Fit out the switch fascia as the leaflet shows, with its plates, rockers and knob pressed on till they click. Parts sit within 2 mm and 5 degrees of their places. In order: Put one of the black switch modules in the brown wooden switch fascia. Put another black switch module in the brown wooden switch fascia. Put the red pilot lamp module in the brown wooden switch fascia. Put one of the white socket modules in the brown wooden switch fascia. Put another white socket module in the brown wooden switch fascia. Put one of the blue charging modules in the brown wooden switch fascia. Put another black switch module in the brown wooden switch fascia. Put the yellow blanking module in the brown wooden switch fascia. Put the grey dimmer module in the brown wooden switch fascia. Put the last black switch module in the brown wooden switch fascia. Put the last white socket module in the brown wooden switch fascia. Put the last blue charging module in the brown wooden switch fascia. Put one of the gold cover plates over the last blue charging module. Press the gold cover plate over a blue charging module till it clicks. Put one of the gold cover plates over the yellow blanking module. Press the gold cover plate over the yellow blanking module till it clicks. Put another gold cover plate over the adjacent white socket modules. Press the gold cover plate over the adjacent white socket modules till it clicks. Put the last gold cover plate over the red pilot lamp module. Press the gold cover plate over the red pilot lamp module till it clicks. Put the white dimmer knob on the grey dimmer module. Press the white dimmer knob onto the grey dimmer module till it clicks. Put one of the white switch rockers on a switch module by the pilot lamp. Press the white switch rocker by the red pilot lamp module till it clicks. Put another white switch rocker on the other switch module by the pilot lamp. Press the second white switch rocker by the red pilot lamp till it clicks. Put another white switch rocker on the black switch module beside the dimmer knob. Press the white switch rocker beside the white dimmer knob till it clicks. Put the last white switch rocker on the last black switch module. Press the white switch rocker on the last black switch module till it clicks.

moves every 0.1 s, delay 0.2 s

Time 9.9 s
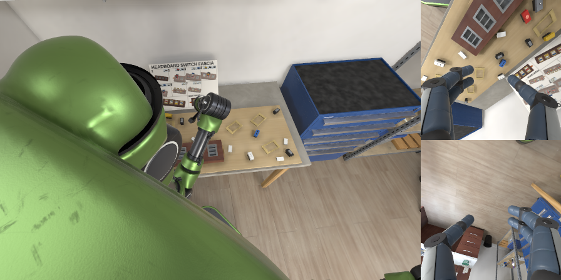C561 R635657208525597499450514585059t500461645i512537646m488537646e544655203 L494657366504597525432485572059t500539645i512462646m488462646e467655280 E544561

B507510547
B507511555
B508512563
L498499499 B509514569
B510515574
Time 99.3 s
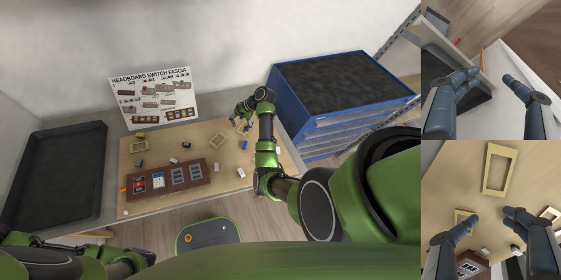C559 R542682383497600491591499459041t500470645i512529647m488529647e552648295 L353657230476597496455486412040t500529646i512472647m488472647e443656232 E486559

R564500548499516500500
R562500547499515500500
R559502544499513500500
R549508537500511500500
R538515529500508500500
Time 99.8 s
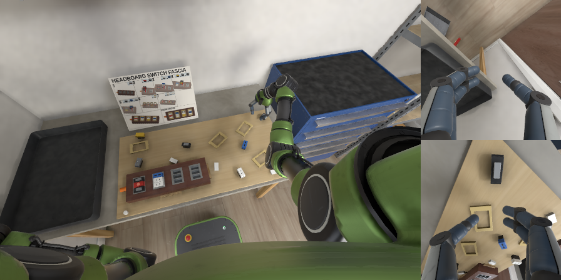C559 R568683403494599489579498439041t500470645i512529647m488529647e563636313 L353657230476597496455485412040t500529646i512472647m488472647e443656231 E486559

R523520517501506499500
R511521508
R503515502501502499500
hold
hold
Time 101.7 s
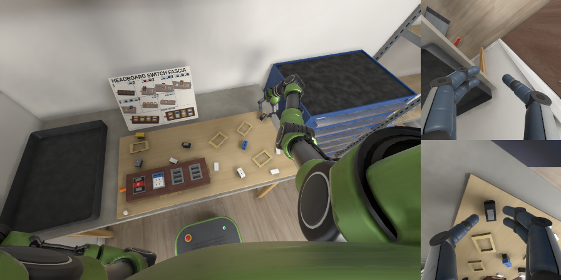C559 R581691413493599489572498431041t500470645i512529647m488529647e571623325 L353657230476597496455485412040t500529646i512472647m488472647e443656231 E486559

R496511495
R498510497
R499510498
R499509498
hold
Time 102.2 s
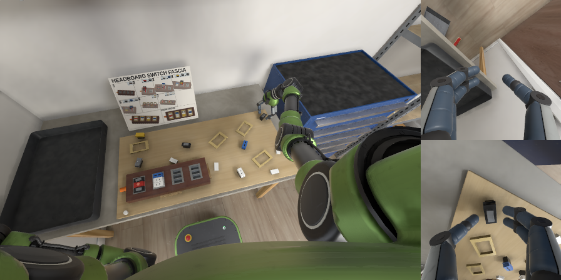C559 R580695412493599489572498431041t500470645i512529647m488529647e571624324 L353657230476597496455485412040t500529646i512472647m488472647e443656231 E486559

hold
R500500499
hold
hold
hold
Rt500508500i500492500m500492500
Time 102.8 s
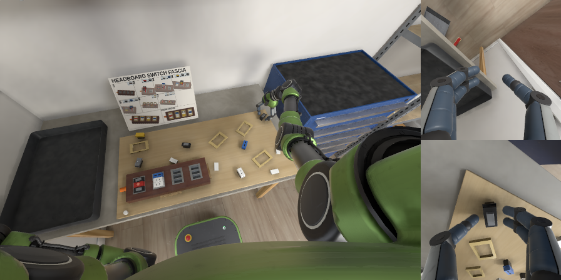C559 R580697412493599489572498431041t500470645i512529647m488529647e571624325 L353657230476597496455485412040t500529646i512472647m488472647e443656231 E486559

Rt500503500i500498500m500498500
Rt500513497i500490498m500490498
Rt500505500i500495500m500495500
hold
Rt500501502i500497501m500497501
Rt500508497i500494498m500494498
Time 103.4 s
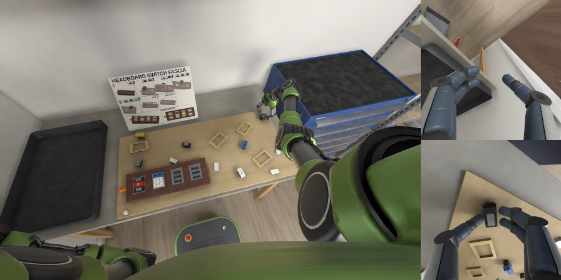C559 R580697412493599489572498431024t500480644i512521646m488521646e571624325 L353657230476597496455485412040t500529646i512472647m488472647e443656231 E486559

Rt500519492i500485495m500485495
Rt500501500i500499500m500499500
Rt500503500i500496499m500496499
R500494499t500507498i500492498m500492498
R500486499t500511496i500491497m500491497
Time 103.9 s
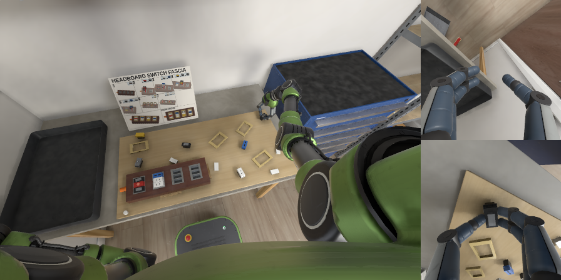C559 R580697412493599489572498431019t500482645i512518646m488518646e571624325 L353657230476597496455485412040t500529646i512472647m488472647e443656231 E486559

R499475498503495499500t500509497i500492498m500493498
R497465496509487498500t500508497i500494498m500494498
R490461490514477495500t500507498m500495498
R480463482518469493500t500506499i500495499m500495499
R470471474519462491500t500505499m500496499
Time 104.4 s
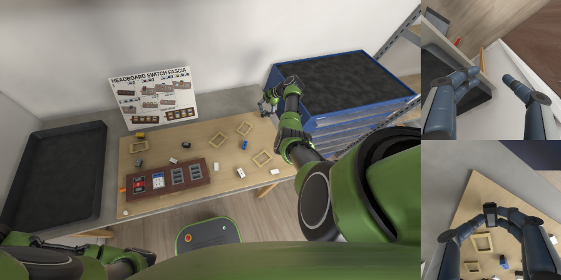C559 R579689411495600494578500437018t500482645i512517646m488518646e570627322 L353657230476597496455485412040t500529646i512472647m488472647e443656231 E486559

R463482469519459489500i500496499
R460492466519457487500t500504499i500497499m500497499
R460497466518457486500t500502499m500498499
R461500467517457484500i500498499
R462500468516457483500t500501499m500499499
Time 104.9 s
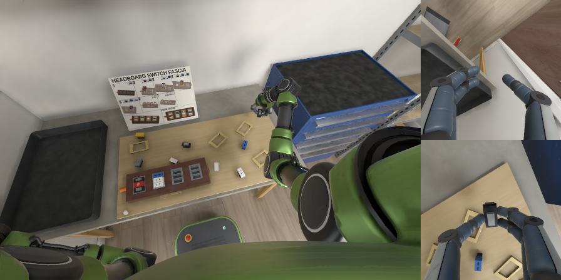C559 R567680401506597523599497488019t500482645i512518647m488518646e562641306 L353657230476597496455485412040t500529646i512472647m488472647e443656232 E486559

R464501469515457481500m500499500
R465500470514458480500t500504499i500497499m500497500
R466500470513459479500t500507498i500495499m500495499
R466500470513459478500t500509497i500494498m500493498
R467501471512459477500t500507498m500494498
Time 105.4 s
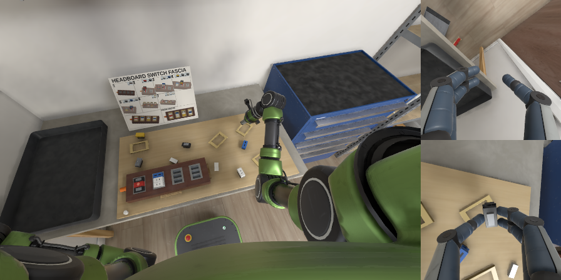C559 R551680389508586550584467543019t500482645i512518646m488518647e553650289 L353657230476597496455485412040t500529646i512472647m488472647e443656232 E486559

R467501471512459476500t500506498i500495498m500495498
R468500472511460476500t500504499i500496499m500496499
R468500472511460475500
R468500472510461475500t500504499
R468500472509461474500t500504499m500497499
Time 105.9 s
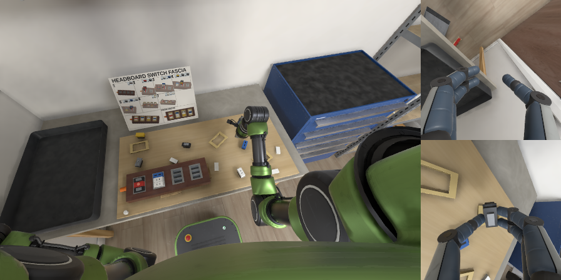C559 R537680378501574567530436570019t500482645i512518646m488518646e549655273 L353657230476597496455485412040t500529646i512472647m488472647e443656232 E486559

R468500473508461473500t500503499i500497499
R469500473508460473500
R469500473508460473500i500498499m500498499
R469500473507460473500t500503499
R469499473506460473500
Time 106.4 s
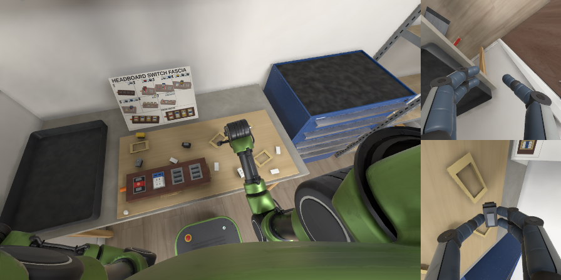C559 R523680367487567573463428559019t500482645i512518647m488518646e549656260 L353657230476597496455485412040t500529646i512472647m488472647e443656232 E486559

R469499474505460473500t500504499i500496499m500497499
R469499474505460473500t500505499i500495499m500495499
R469499474504460473500
R468499474503460474500
R468498474502459474500i500497499m500497499
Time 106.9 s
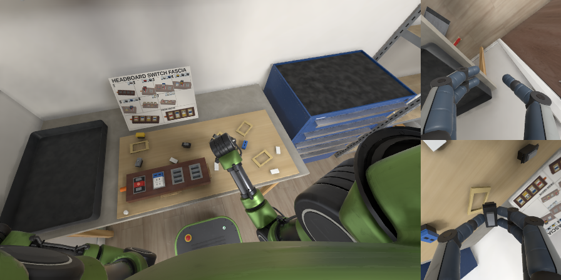C559 R509680356472570566414451516019t500482645i512517646m488518646e553656252 L353657231476597496455485412040t500529646i512472647m488472647e443656232 E486559

R468499473501459475500t500503499i500498499m500498499
R467499473501458475500
R466499473500458476500t500502499i500498499m500499499
R466499473499458476500i500499500m500499500
R466498473498457477500i500498500
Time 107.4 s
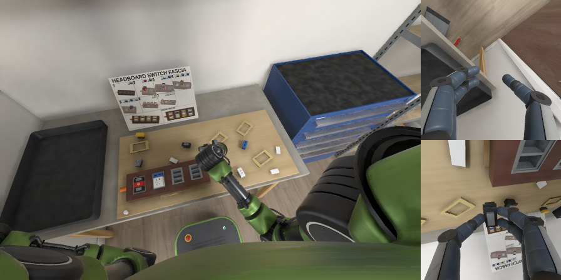C559 R494679345466581548410486460019t500482646i512518646m488518646e556655252 L353657231476597496455485412040t500529646i512472647m488472647e443656232 E486559

R465498473497457478500t500504499i500496499m500496499
R463498472496457478500t500505499
R462499471495457479500
R460499470494456479500t500504499
R459499469493457479500t500503499i500497499m500498499
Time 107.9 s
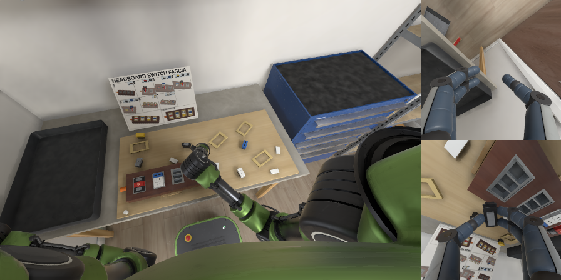C559 R479679333473593525450509414019t500482645i512518647m488518646e553656256 L353657231476597496455485412040t500529646i512472647m488472647e443656232 E486559

R459500469492459480500t500502499i500498499
R462504471491463482500t500501500m500499500
R470509476491471485500
R481514484493480489500t500503499i500497499m500497499
R491513491496489494500m500497499
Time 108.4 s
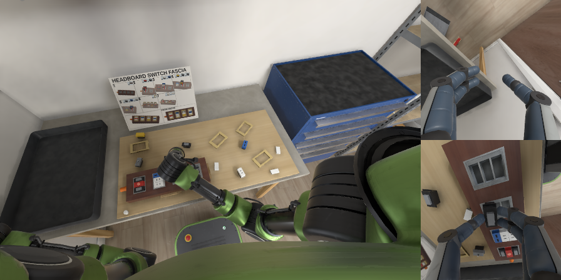C559 R462681320494600503510504401020t500481646i512518646m488518646e541655263 L353657231476597496455485412040t500529646i512472647m488472647e443656232 E486559

R497508496498495497500i500498500
hold
Ri500497499
hold
hold
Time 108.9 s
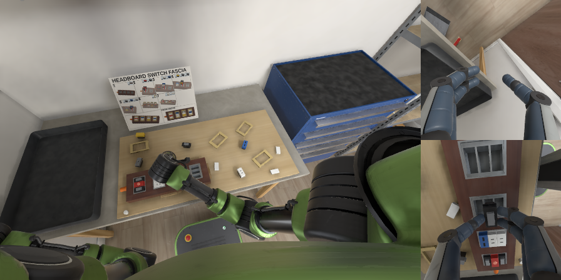C559 R458685317503600498523497403019t500482645i512518647m488518646e535654265 L353657230476597496455485412040t500529646i512472647m488472647e443656232 E486559

hold
hold
R503500500t500504499
hold
hold
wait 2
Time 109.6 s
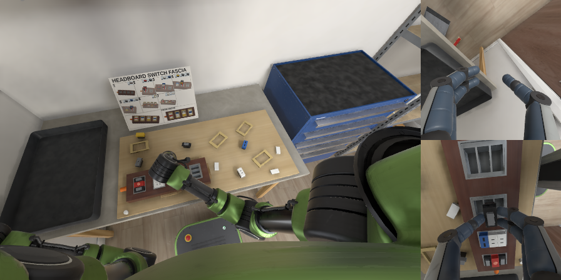C559 R459685317503600498523497403019t500482645i512518646m488518646e535654265 L353657231476597496455485412040t500529646i512472647m488472647e443656232 E486559

hold
Rt500503499
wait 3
R501504500
R502508500500500499500
R502511500
R502510500
R499507499501500500500
R498503499
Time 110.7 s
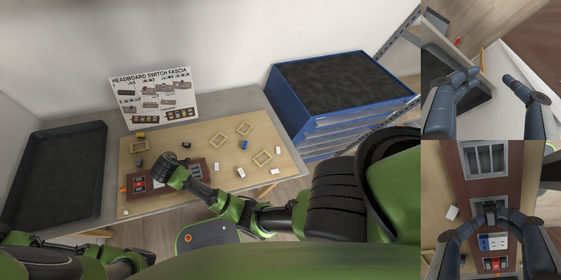C559 R459687318503600498523497403019t500482645i512518646m488518646e536654265 L353657231476597496455485412040t500529646i512472647m488472647e443656232 E486559

R499503499500500504500
R502503499498500508500t500504499
R505505500497500511500m500497499
R505506500497500512500t500505498i500496499m500496499
R504505500498500509500
